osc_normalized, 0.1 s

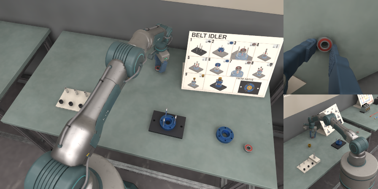R 786 -111 16, 7 6 -100, 74 66 9, 34. Base. Camera -24 -268 938, 53 17 -83, 27 -96 -3

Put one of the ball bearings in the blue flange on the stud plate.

[-0.020, -0.007, 0.037, 0.000, 0.000, -0.014, 0.38, 0.000, 0.000, 0.000]
